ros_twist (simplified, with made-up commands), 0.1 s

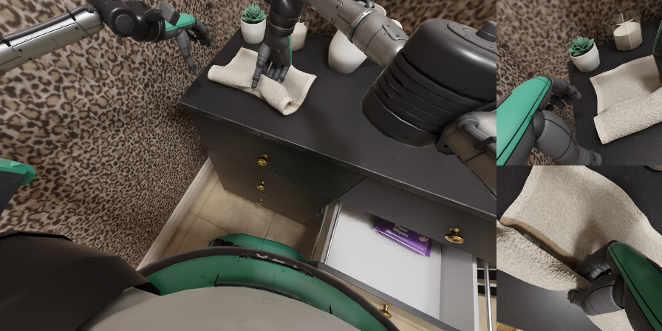R 559 113 880, -63 34 -69, 67 -21 -71, 6, tips 15 37 125, 21 58 125, 4 58 125, -13 54 122, -28 54 109. L 583 268 925, 18 -26 -95, -97 12 -21, 84, tips 15 3 124, 21 -96 126, 4 -96 125, -12 -97 122, -27 -94 107. Base. Head 14 55. Camera 132 18 1250, 43 14 -89, 24 -97 -4

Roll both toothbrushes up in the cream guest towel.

right_twist: {linear: {x: 0.000, y: 0.000, z: 0.000}, angular: {x: 0.00, y: 0.00, z: 0.00}}
right_gripper: {position: 0.004}
right_thumb: {thumb_x: 0.000, thumb_y: 0.000, thumb_z: 0.000}
right_index: {index_x: 0.000, index_y: 0.000, index_z: 0.000}
right_middle: {middle_x: 0.000, middle_y: 0.000, middle_z: 0.000}
right_ring: {ring_x: 0.000, ring_y: 0.000, ring_z: 0.000}
right_little: {little_x: 0.000, little_y: 0.000, little_z: 0.000}
left_twist: {linear: {x: 0.000, y: 0.000, z: 0.000}, angular: {x: 0.00, y: 0.00, z: 0.00}}
left_gripper: {position: 0.084}
left_thumb: {thumb_x: 0.000, thumb_y: 0.000, thumb_z: 0.000}
left_index: {index_x: 0.000, index_y: 0.000, index_z: 0.000}
left_middle: {middle_x: 0.000, middle_y: 0.000, middle_z: 0.000}
left_ring: {ring_x: 0.000, ring_y: 0.000, ring_z: 0.000}
left_little: {little_x: 0.000, little_y: 0.000, little_z: 0.000}
cmd_vel: {linear: {x: 0.000, y: 0.000}, angular: {z: 0.00}}
head: {pan: 0.00, tilt: 0.00}
